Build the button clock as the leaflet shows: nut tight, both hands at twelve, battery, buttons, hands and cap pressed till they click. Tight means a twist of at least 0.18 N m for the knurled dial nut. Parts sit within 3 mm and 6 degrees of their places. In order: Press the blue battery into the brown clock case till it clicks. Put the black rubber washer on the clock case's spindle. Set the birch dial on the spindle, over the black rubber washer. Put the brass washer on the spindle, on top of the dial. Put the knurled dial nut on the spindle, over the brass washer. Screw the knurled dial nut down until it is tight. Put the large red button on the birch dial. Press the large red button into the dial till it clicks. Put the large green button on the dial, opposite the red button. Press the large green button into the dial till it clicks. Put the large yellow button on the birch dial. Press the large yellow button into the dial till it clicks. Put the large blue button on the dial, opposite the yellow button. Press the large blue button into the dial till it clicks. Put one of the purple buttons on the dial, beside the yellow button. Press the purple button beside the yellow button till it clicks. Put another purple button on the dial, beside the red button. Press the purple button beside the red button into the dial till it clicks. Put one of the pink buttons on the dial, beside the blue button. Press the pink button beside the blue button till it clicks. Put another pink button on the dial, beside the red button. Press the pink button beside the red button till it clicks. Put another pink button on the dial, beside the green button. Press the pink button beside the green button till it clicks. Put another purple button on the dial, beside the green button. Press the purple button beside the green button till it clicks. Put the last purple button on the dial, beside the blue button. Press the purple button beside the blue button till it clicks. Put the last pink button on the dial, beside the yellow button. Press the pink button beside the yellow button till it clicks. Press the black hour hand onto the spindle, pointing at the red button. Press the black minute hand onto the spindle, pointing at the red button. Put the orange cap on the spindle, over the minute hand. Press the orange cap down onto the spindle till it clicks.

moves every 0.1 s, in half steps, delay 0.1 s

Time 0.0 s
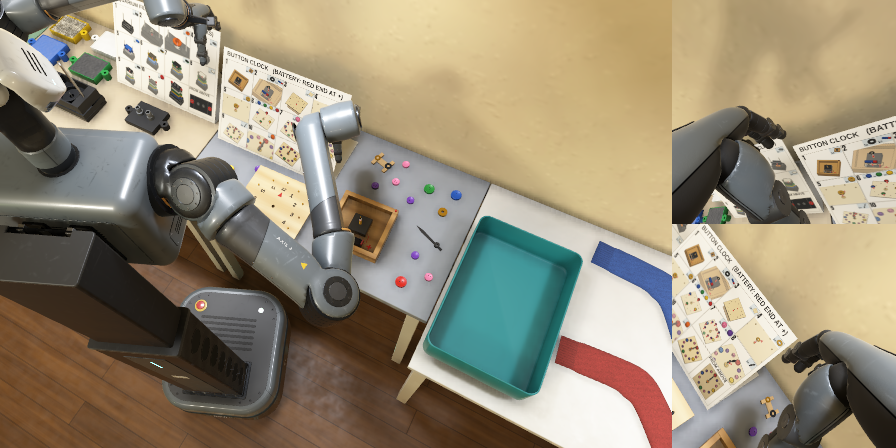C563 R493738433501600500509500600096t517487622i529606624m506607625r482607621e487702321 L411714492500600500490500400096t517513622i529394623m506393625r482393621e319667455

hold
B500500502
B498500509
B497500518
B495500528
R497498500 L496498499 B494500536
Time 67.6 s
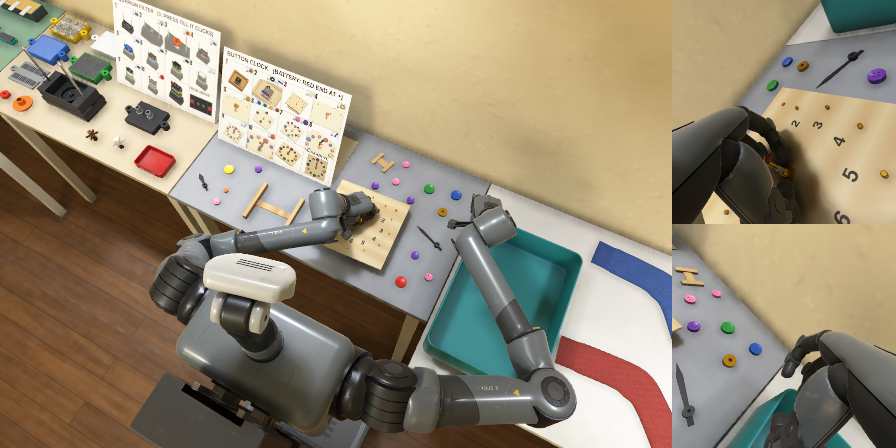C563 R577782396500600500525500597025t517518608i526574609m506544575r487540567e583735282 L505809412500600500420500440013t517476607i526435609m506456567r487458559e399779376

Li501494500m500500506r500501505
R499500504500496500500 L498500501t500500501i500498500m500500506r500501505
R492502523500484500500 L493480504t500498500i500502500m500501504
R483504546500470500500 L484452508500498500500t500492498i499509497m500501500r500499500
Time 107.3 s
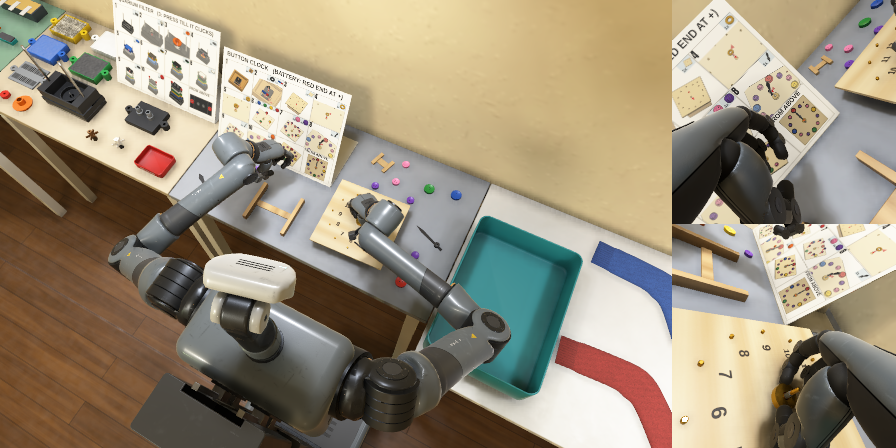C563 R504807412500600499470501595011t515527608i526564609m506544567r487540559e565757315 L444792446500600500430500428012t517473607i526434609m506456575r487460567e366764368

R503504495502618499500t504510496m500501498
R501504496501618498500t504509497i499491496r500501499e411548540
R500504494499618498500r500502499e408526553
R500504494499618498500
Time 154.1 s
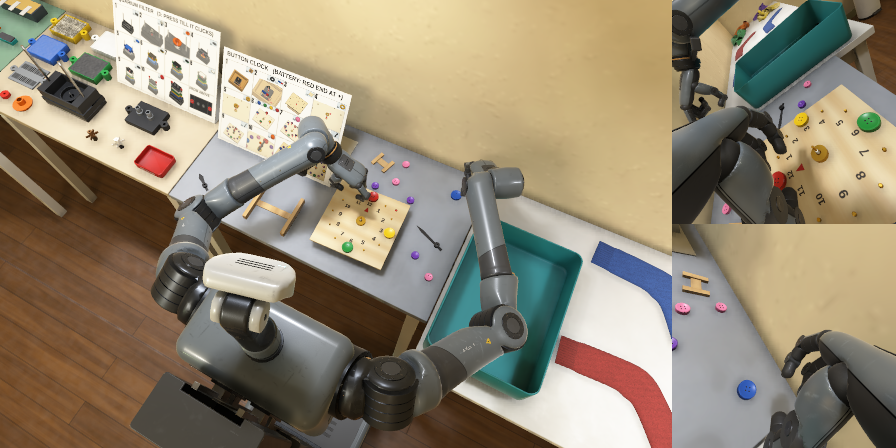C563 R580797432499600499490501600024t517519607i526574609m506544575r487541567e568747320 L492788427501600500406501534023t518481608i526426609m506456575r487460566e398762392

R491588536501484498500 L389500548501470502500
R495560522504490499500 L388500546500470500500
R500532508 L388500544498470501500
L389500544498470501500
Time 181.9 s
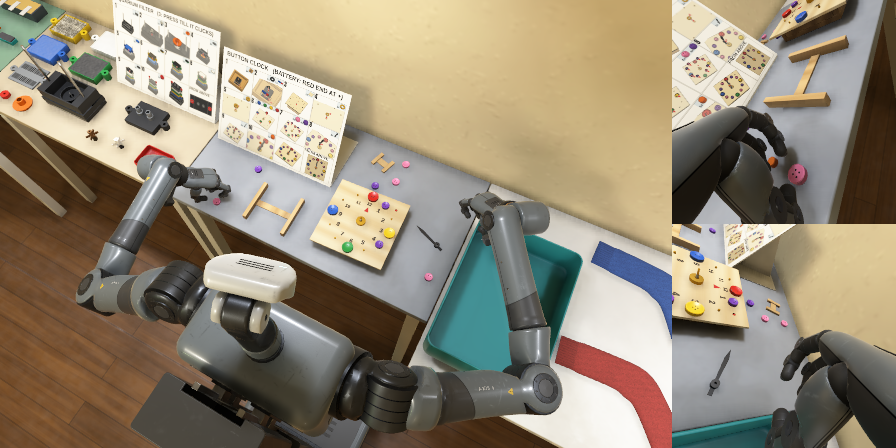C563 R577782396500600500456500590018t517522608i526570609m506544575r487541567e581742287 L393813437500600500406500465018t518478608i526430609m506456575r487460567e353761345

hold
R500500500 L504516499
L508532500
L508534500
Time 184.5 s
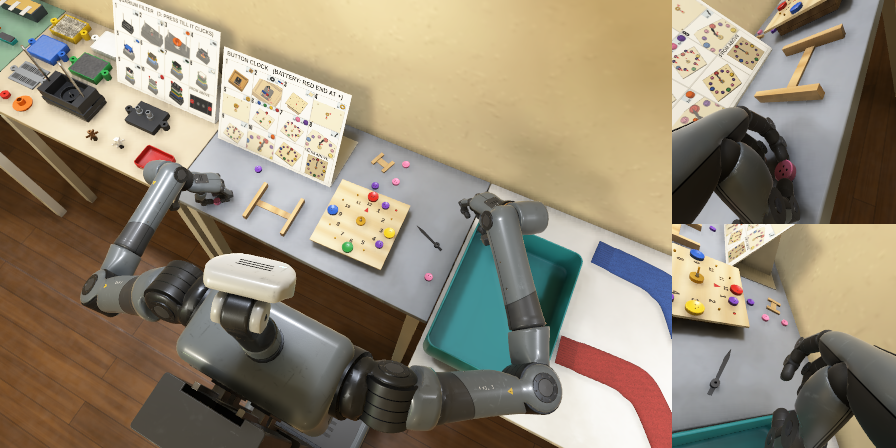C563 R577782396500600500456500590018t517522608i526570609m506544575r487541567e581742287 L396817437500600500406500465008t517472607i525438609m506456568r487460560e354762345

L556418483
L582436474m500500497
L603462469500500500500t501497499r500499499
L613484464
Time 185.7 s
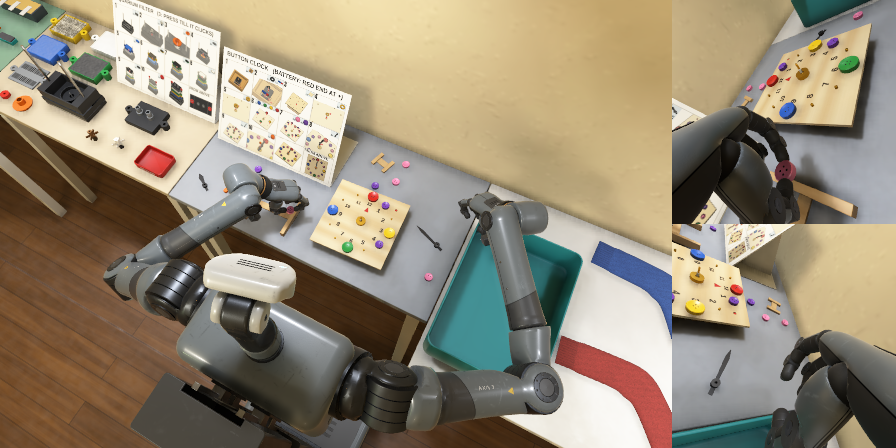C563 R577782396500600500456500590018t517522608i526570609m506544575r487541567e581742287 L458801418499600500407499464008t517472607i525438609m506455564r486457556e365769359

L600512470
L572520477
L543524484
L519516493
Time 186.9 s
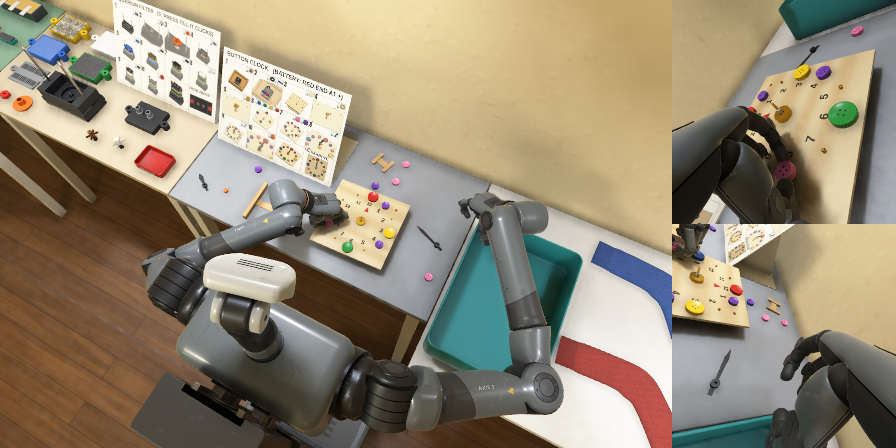C563 R577782396500600500456500590018t517522608i526570609m506544575r487541567e581742287 L482808411500600500406500465008t517472607i525438609m506455564r486457556e381778365

L500508500
hold
hold
hold
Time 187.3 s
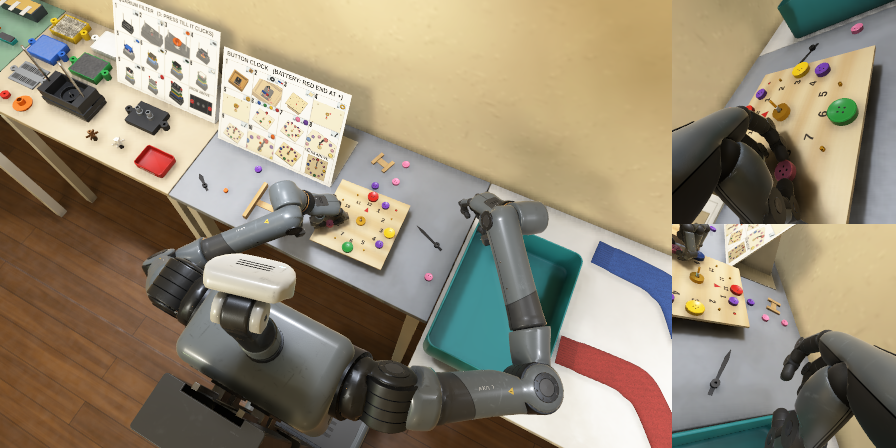C563 R577782396500600500456500590018t517522608i526570609m506544575r487541567e581742287 L482809411500600500406500465008t517472607i525438609m506455564r486457556e381778365

Lt501498500i500503499
Lt500499500i500501500
Lt500501500i500499500
Lt500502500i500498500
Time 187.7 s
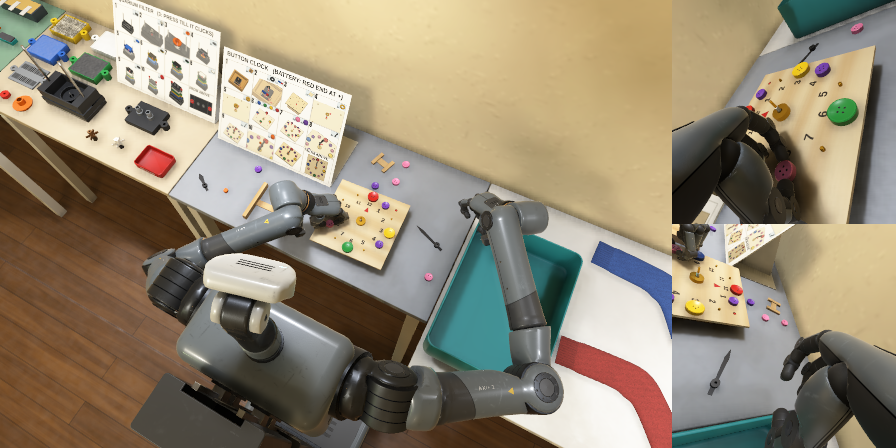C563 R577782396500600500456500590018t517522608i526570609m506544575r487541567e581742287 L482809411500600500406500465009t517472608i525437609m506455564r486457556e381778365

Lt500503500i500498500
Lt500503500i500497500
Lt500506500i501493499m500501504r500501504
Lt500503500m500500506r500503506
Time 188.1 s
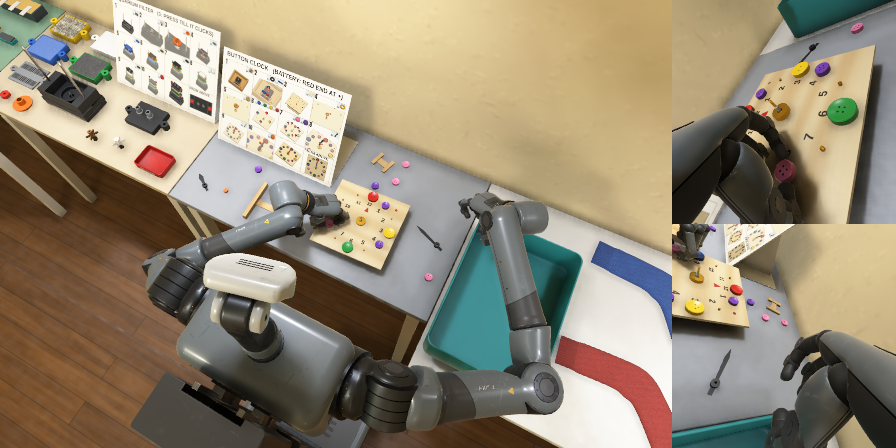C563 R577782396500600500456500590018t517522608i526570609m506544575r487541567e581742287 L482809411500600500406500465015t517476608i526434609m506455564r486457557e381778365

Li500496500m500500506r500503507
Lm500500506r500501506
L499494498m500501505r500500504
L499484498m500501504r500500503
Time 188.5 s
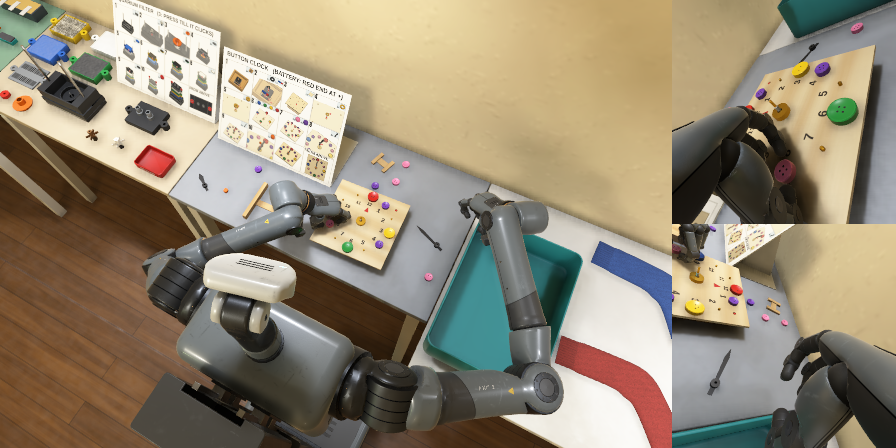C563 R577782396500600500456500590018t517522608i526570609m506544575r487541567e581742287 L482809411500600500406500465019t517478608i526430609m506456572r487460565e381778365

L491482498
L476490494m500500501
L469498494
L476504494
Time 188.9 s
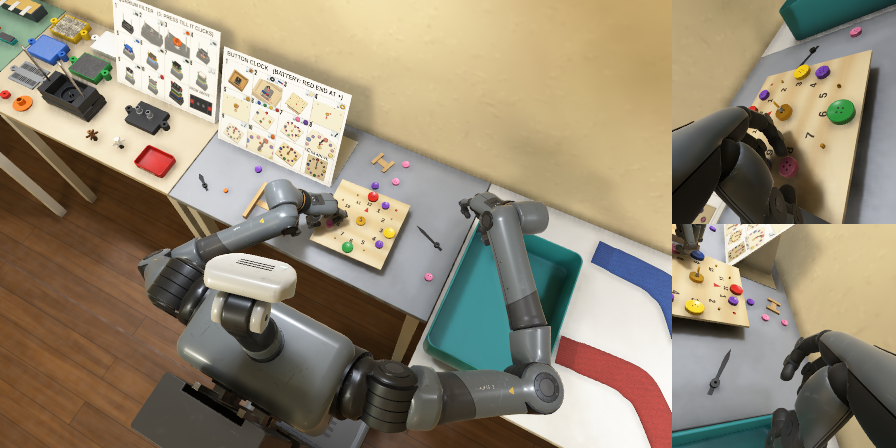C563 R577782396500600500456500590018t517522608i526570609m506544575r487541567e581742287 L478806410500600500407500465018t517478608i526430609m506456574r487460566e377777364

L487508497
L496512499
L500512500
L498512499499500502500
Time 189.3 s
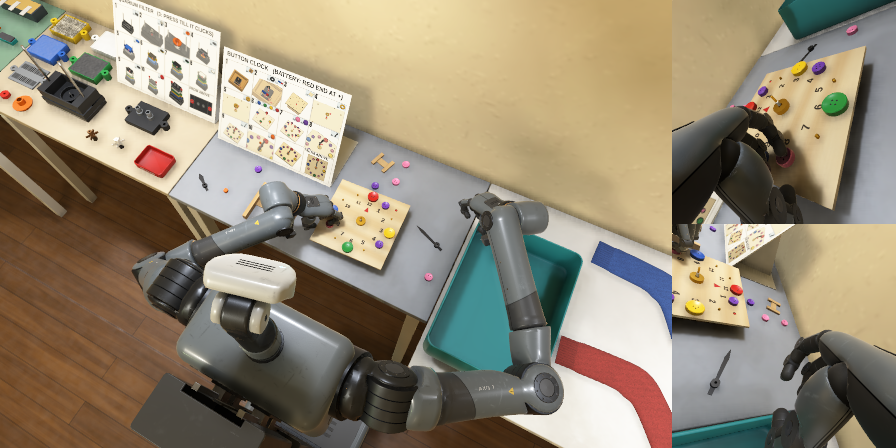C563 R577782396500600500456500590018t517522608i526570609m506544575r487541567e581742287 L477807409501600501406501465018t517478608i526430608m506456574r487460566e376776362

hold
hold
L503490505499498502500i500500502
L514472515499496502500
L544468540501490502500
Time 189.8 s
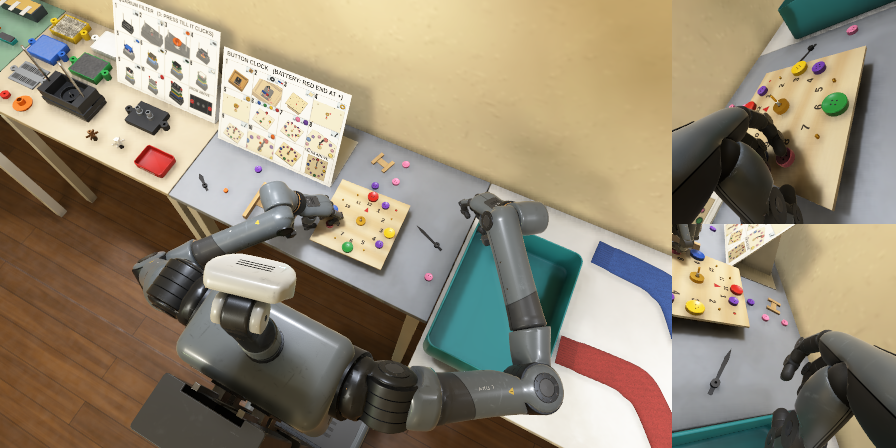C563 R577782396500600500456500590018t517522608i526570609m506544575r487541567e581742287 L478806410500600500407500464018t517478608i526430609m506456574r487460566e378776365

L570480562500484500500
L584494577500480500500i500500499
L589506580500480500500
L592508581502480499500
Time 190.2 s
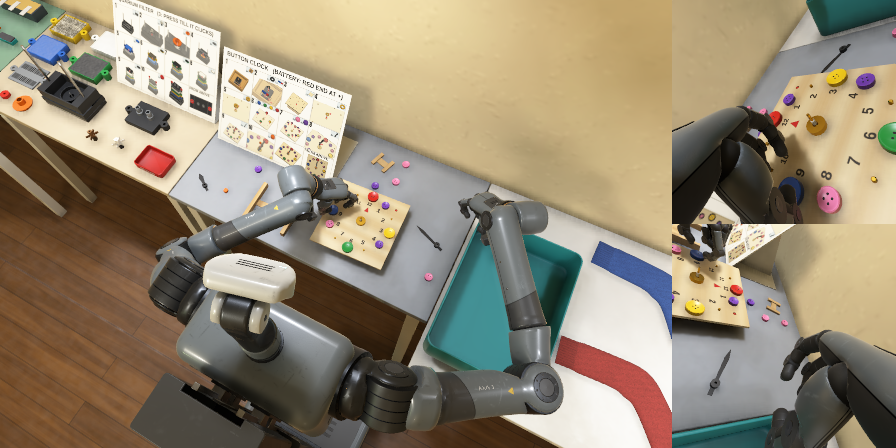C563 R577782396500600500456500590018t517522608i526570609m506544575r487541567e581742287 L493803424499600499412499453018t517478608i526430609m506456574r487460566e397777377

L592508581502480499500
L595512578502478499500
L596516572502478499500
L597524561503480497500
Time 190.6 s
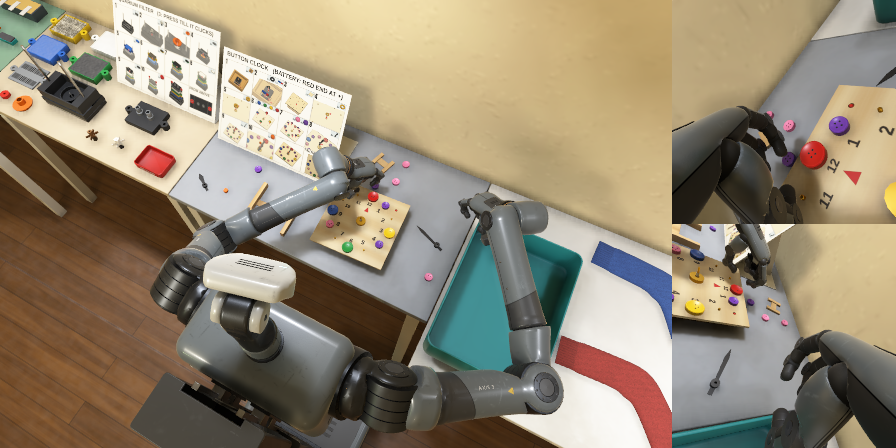C563 R577782396500600500456500590018t517522608i526570609m506544575r487541567e581742287 L510805439499600499419498441018t517478608i526430609m506456574r487460566e414774384

L591530548503482497500
L564532533504486499500
L538530519504490499500
L517520508
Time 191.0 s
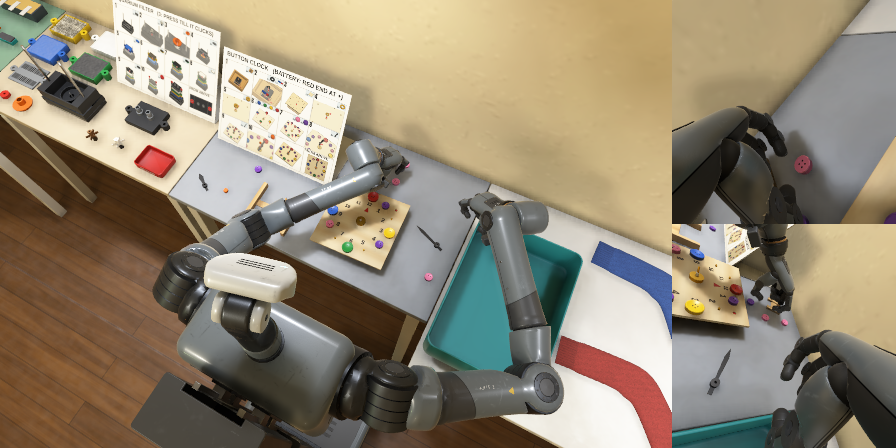C563 R577782396500600500456500590018t517522608i526570609m506544575r487541567e581742287 L529812451499600499428499431018t517478608i526430609m506456574r487460567e437767387

L504508501
hold
hold
L506516498
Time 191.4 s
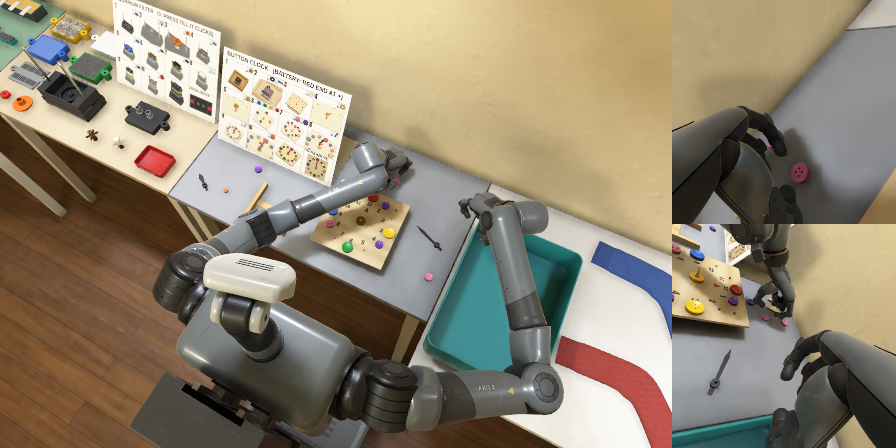C563 R577782396500600500456500590018t517522608i526570609m506544575r487541567e581742287 L531813451499600500429500430018t517478608i526430609m506456574r487460566e438767386

L512532497
L510534497e508496500
L504528499e498492507
L498518501e495496505
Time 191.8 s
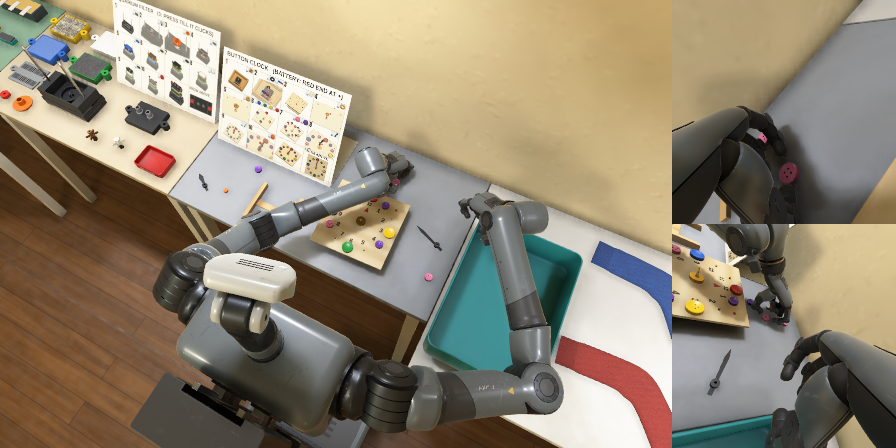C563 R577782396500600500456500590018t517522608i526570609m506544575r487541567e581741287 L533819451499600500429500430018t517478608i526430609m506456574r487460567e439766386

hold
R500500500
hold
Lt500498501i500502501
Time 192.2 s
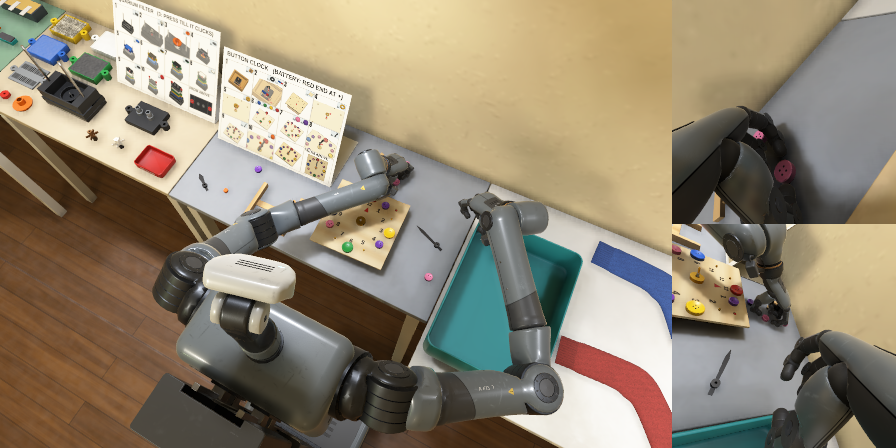C563 R577782396500600500456500590018t517522608i526570609m506544575r487541567e581741287 L532820451500600501429500430018t517478607i526430608m506456574r487460567e439766386

L498504501t500495501i499504501
hold
Lt500496500i499505500
L500504500i499505500
Li499505500
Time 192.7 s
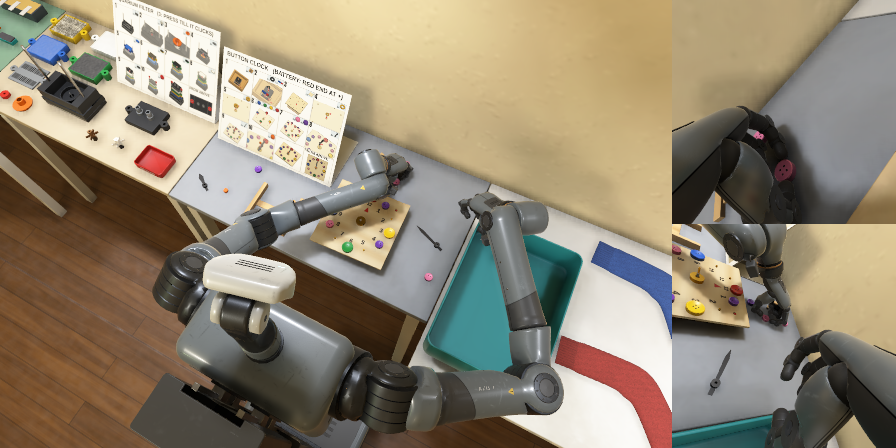C563 R577782396500600500456500590018t517522608i526570609m506544575r487541567e581742287 L532820451500600501429500430011t517473608i526435609m506456574r487460567e439766386

L500502500i500502500
Lt500500499i500501499
Lt501498499i500503498m500500497r500500497
hold
Lt501496499i500504499m500500497r500500497
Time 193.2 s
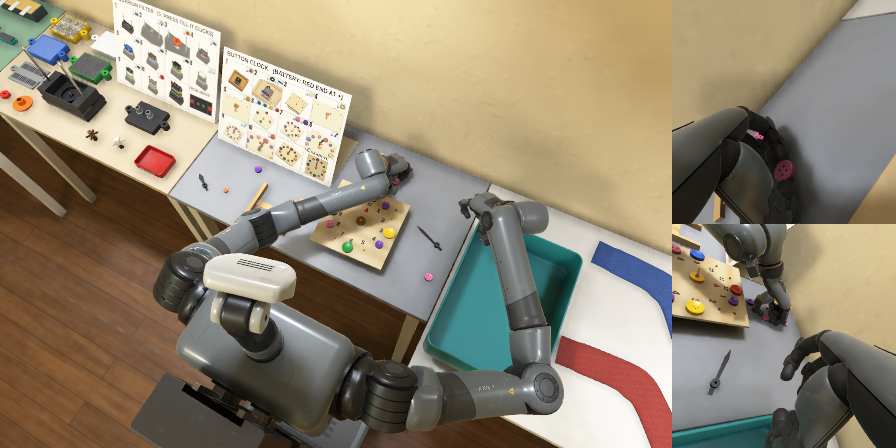C563 R577782396500600500456500590018t517522608i526570609m506544575r487541567e581741287 L532820451500600500429500430009t517473607i525437608m506456573r487460565e439766386

Lm500500497r500500497
Li499505499m500500497r500500497
Lm500500497r500500497
Lt500497499m500500497r500500497
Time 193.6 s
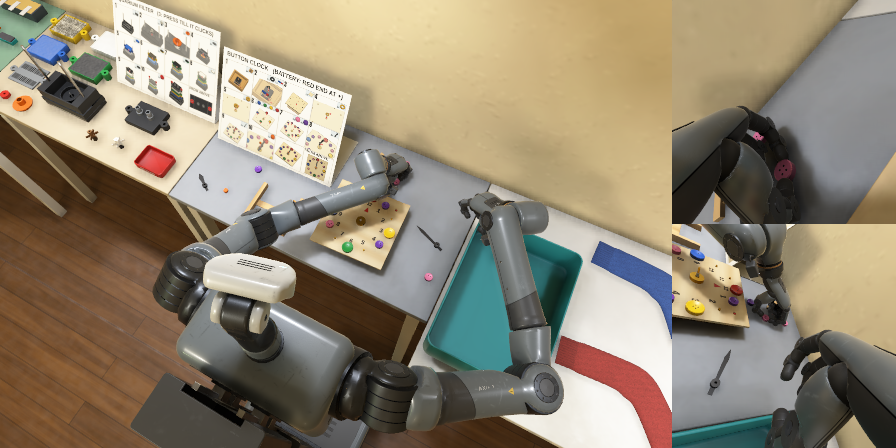C563 R577782396500600500456500590018t517522608i526570609m506544575r487541567e581741287 L532820451500600500429500430008t517472607i525438609m506456569r487460561e439766386

L498500501
Lm500500497r500499498
hold
L500500500
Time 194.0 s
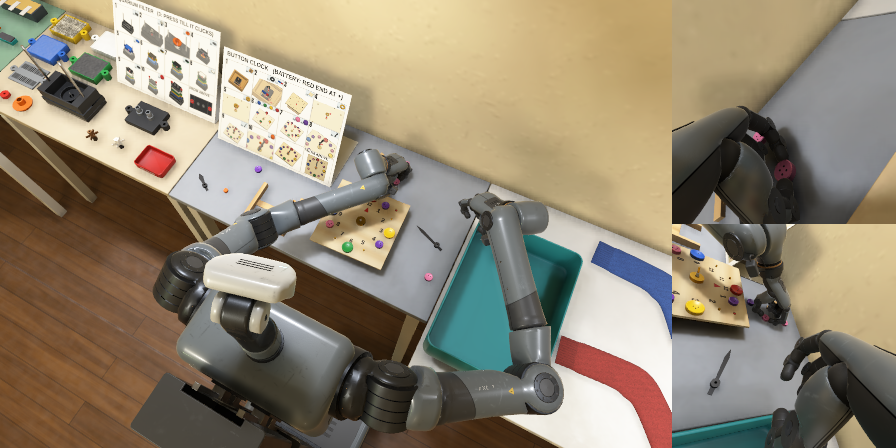C563 R577782396500600500456500590018t517522608i526570609m506544575r487541567e581741287 L532820451500600500429500430008t517472607i525438609m506456565r487459558e439766386

Lm500499498r500499498
L500498500
L495480497
L488458493
L471432485
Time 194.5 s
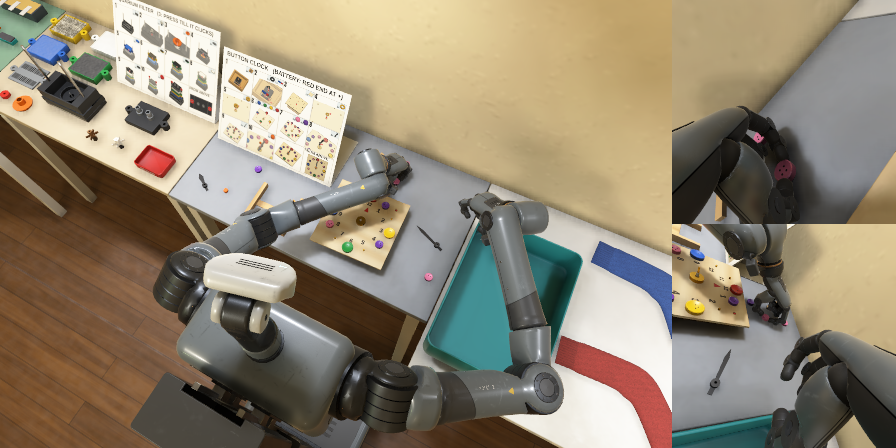C563 R577782396500600500456500590018t517522608i526570609m506544575r487541567e581741287 L532817450500600500429500430008t517472607i525438609m506455564r487458556e437767387

L454420475
L430434463498500501500
L411460451
L404488449
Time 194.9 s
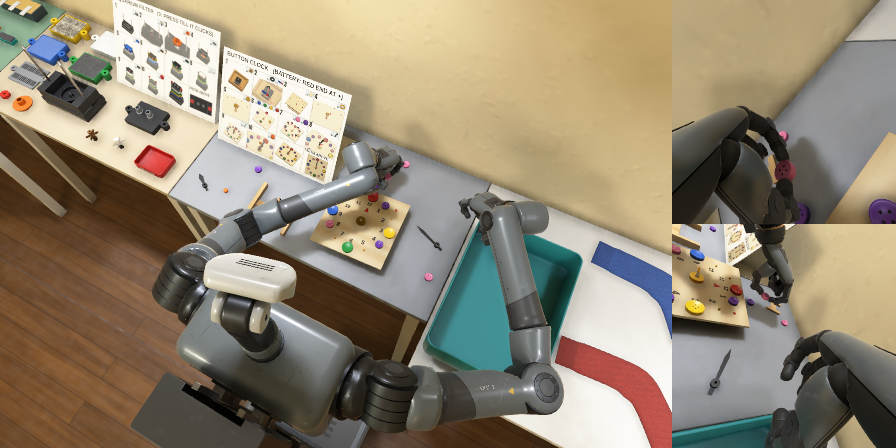C563 R577782396500600500456500590018t517522608i526570609m506544575r487541567e581742287 L520803444500600501429501430008t517471607i525438609m506455564r487458556e421772386

L411508451e408526473
L435520463
L461524477
L483518490
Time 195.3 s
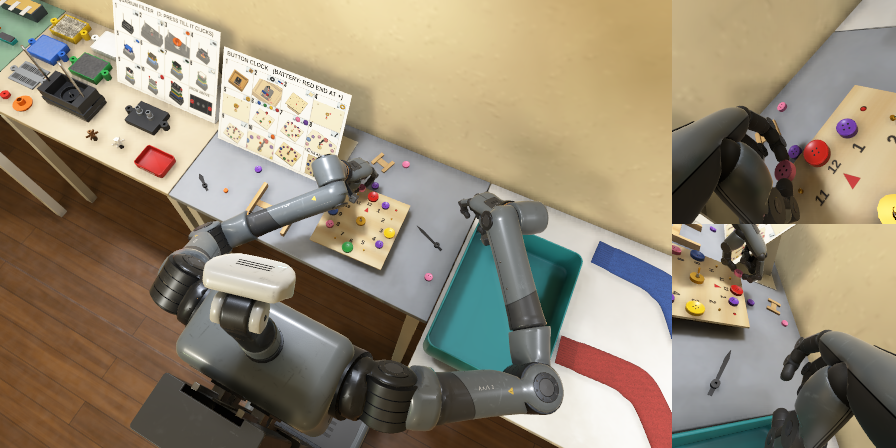C563 R577782396500600500456500590018t517522608i526570609m506544575r487541567e581742287 L503804435500600500429501430008t517471607i525438609m506455564r487458556e405776381

L495508497
hold
hold
L502508499
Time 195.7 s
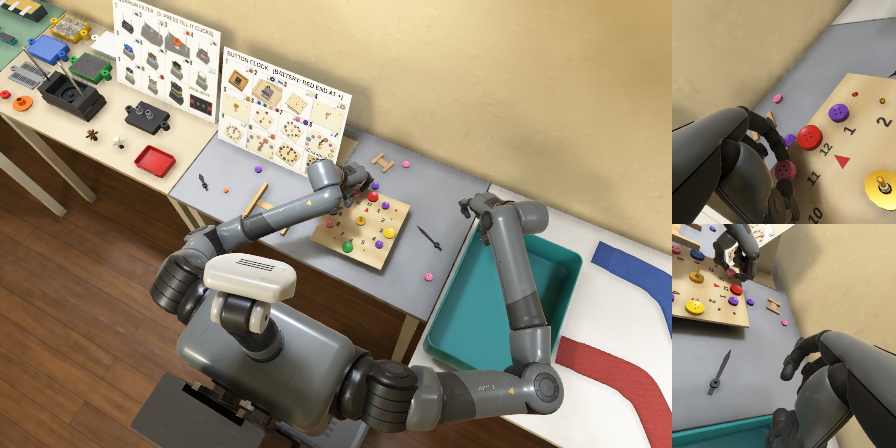C563 R577782396500600500456500590018t517522608i526570609m506544575r487541567e581742287 L502806434500600500429500430008t517471607i525438609m506455564r487458556e405777380

L504516499
L502516499
L500512500
L500508500
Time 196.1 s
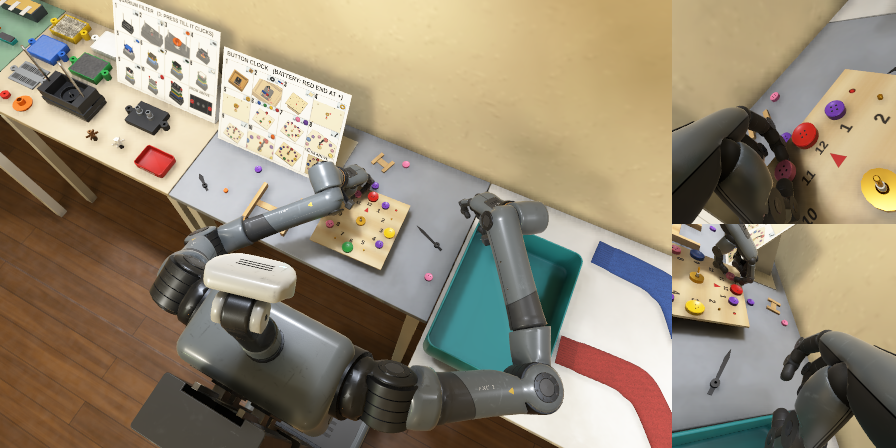C563 R577782396500600500456500590018t517522608i526570609m506544575r487541567e581742287 L502809434500600500429500430008t517471607i525438609m506455564r487458556e405777380

hold
hold
Lt501499500i500503499
Lt500501500i500501500
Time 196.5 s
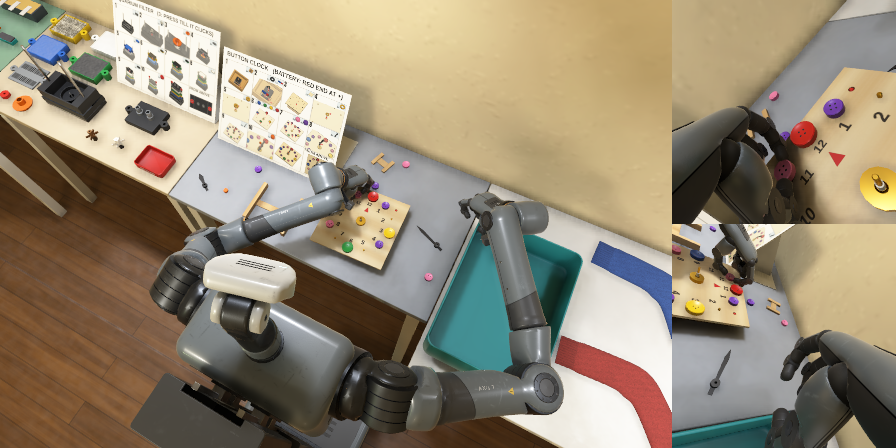C563 R577782396500600500456500590018t517522608i526570609m506544575r487541567e581742287 L503809434500600500429500430008t517471607i525438609m506455564r487458556e405777380

Li500499500
Lt500502500i500498500
Lt500502500i500497500
Lt500503500i500497500
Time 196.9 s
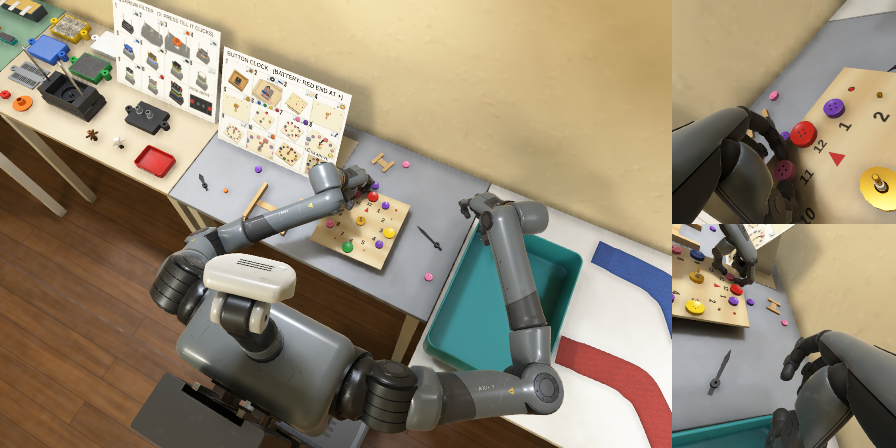C563 R577782396500600500456500590018t517522608i526570609m506544575r487541567e581742287 L502809434500600500429500430011t517474607i526436609m506455564r487458556e405777380

Lt500505500i501493500m500501504r500501504
Lt501503500i501492500m500501507r500501505
Li501493500m500501509r500501505
Lm500500506r500501506
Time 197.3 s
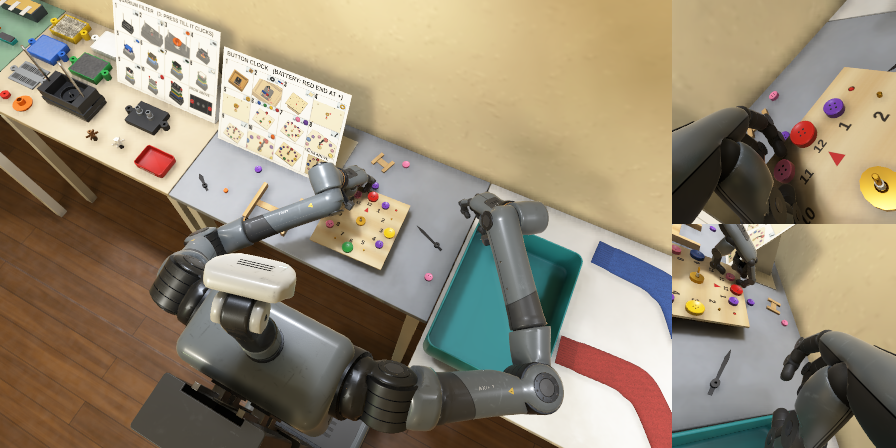C563 R577782396500600500456500590018t517522608i526570609m506544575r487541567e581742287 L502809434500600500429500430018t517478607i526429609m506457570r487459561e405777380

L500494500m500500504r500500505
L500486500m500500502r500500504
L493482496i500501500m500500502
L479488485i500503500r500500501
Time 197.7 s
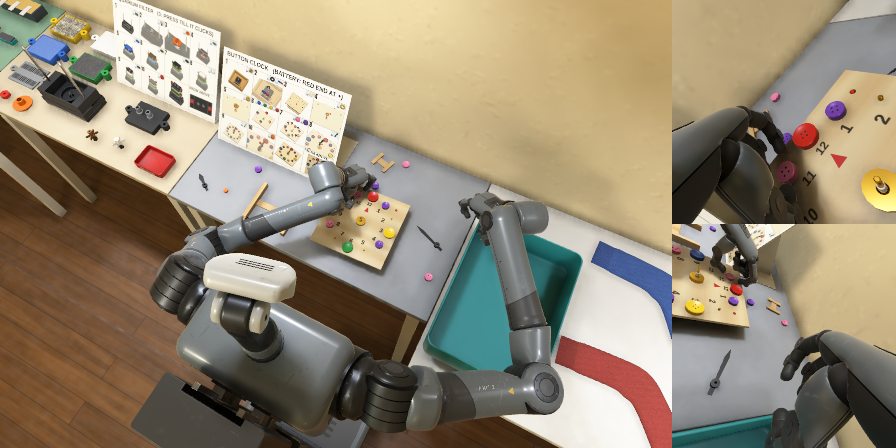C563 R577782396500600500456500590018t517522608i526570609m506544575r487541567e581742287 L502807434500600500429500430019t518478607i526427609m506457574r487460566e405777380

L476498481
L482504486
L490508494
L495512497
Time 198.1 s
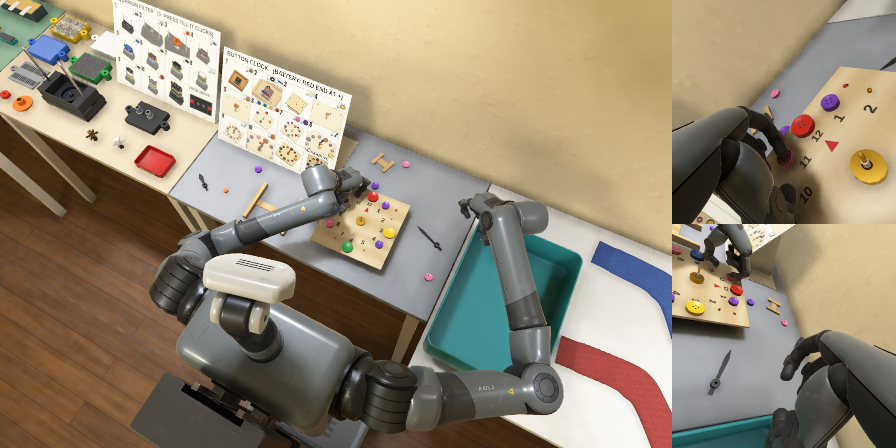C563 R577782396500600500456500590018t517522608i526570609m506544575r487541567e581742287 L498807431500600500429500430018t518478607i526430608m506456575r487460566e401778378

L498514499
hold
Li500500502
hold
Li500501502
R492500492500506500500 L494498500
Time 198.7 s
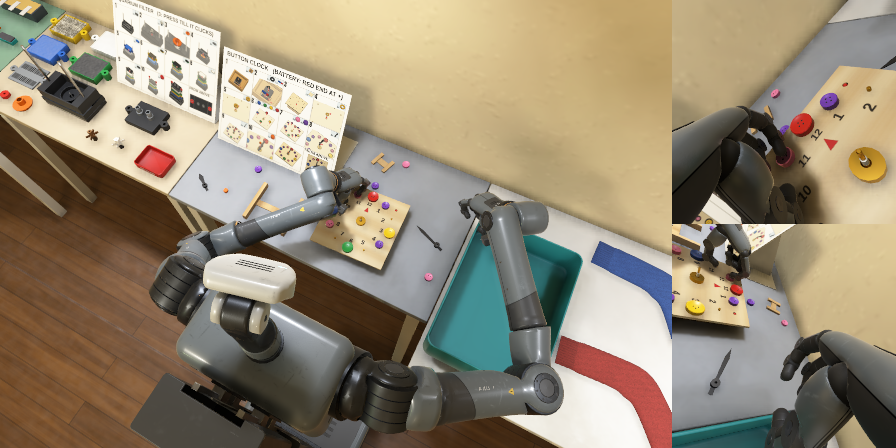C563 R577782396500600500456500590018t517522608i526570609m506544575r487541567e581742287 L498807431501600501429501430018t518477607i526430608m506456575r487460566e400778377

R473502476500518500500 L488474501i500500502
R450506453500534500500 L473442507
R426512431500548500500 L452412513
R415534421500560500500 L425414520i500500499
